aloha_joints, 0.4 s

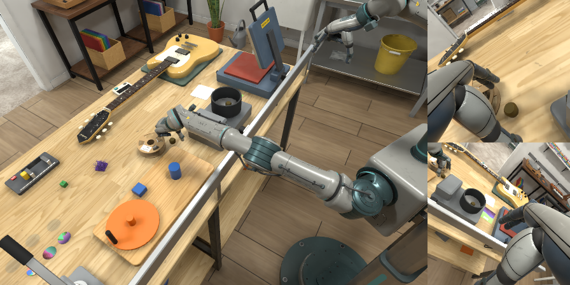R joints 148 28 86 85 81 108 -171, 432 0 1280, 0 0 -100, 94 33 0, 93, tips 15 -10 122, 24 103 119, 6 105 123, -8 32 79, -18 32 70. L joints 112 35 22 35 -18 -47 23, 736 485 918, 8 -15 -99, -89 -45 0, 90, tips 15 6 122, 24 -100 120, 6 -99 123, -9 -31 78, -18 -33 70. Torso joints 727. Camera -66 728 1782, 58 -32 -75, -53 -85 -4
[1.957, 0.605, 0.376, 0.609, -0.311, -0.826, 0.404, 0.97, 0.015, 0.006, 0.122, 0.024, -0.100, 0.120, 0.006, -0.099, 0.123, -0.009, -0.031, 0.078, -0.018, -0.033, 0.070, 2.591, 0.484, 1.506, 1.487, 1.418, 1.885, -2.989, 1.00, 0.015, -0.010, 0.122, 0.024, 0.103, 0.119, 0.006, 0.105, 0.123, -0.008, 0.032, 0.079, -0.018, 0.032, 0.070, 0.727]

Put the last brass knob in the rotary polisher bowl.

[1.869, 0.587, 0.474, 0.486, -0.289, -0.871, 0.137, 0.63, 0.015, -0.011, 0.122, 0.024, -0.084, 0.123, 0.006, -0.081, 0.123, -0.009, -0.031, 0.078, -0.018, -0.033, 0.071, 2.591, 0.484, 1.506, 1.486, 1.418, 1.885, -2.989, 1.00, 0.015, -0.010, 0.122, 0.024, 0.103, 0.119, 0.005, 0.105, 0.123, -0.009, 0.031, 0.079, -0.018, 0.033, 0.070, 0.727]
